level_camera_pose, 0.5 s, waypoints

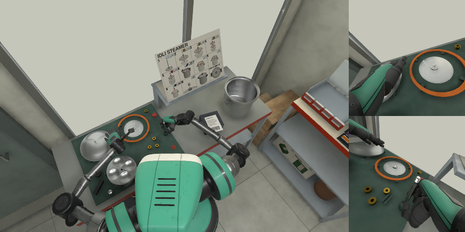R -58 1202 661, -24 94 -24, -72 0 70, 0, tips 18 35 106, 19 53 108, 6 45 64, -10 42 57, -22 41 52. L -312 1192 586, 18 97 19, 72 0 -69, 28, tips 56 -104 74, 26 -140 101, 4 -154 102, -17 -145 98, -39 -120 89. Base. Camera 1252, 0 84 54, 100 0 0
R485800415476594476428500570000t500500500i500500500m500500500r500500500l500500500 L422798397518597519572500431028t500500500i500500500m500500500r500500500l500500500 B500500500

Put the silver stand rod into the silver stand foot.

R480788416476594475428500569000t501503498i501496498l501499501 Li501497496m501501500r500500501l500498497
